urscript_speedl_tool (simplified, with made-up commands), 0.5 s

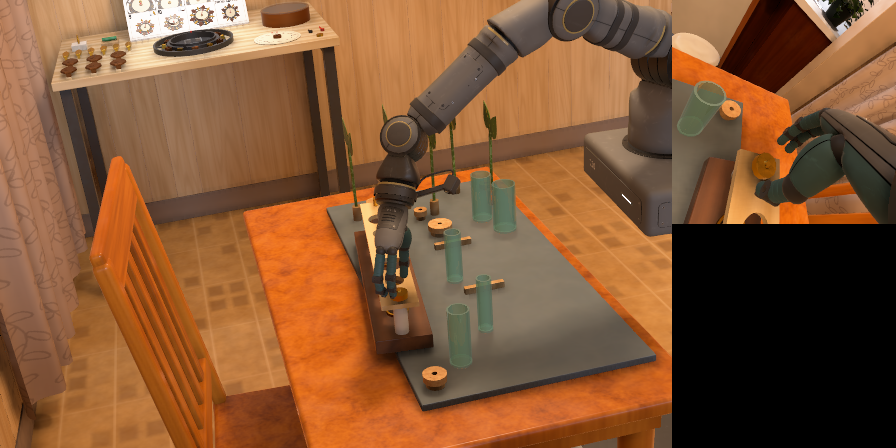R 13 715 1266, 0 100 0, -42 0 -91, 47, tips 12 10 104, 18 69 105, 4 69 105. Base. Camera 845, -5 43 90, 99 11 0

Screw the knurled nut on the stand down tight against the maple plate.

speedl(in_tool([0.001, 0.001, 0.021, 0.01, 0.00, -0.56]), a=5)
rq_move(122)
set_thumb([0.001, 0.005, 0.000])
set_index([0.000, -0.004, 0.000])
set_middle([0.000, -0.003, 0.000])
set_base([0.000, 0.000, 0.000])
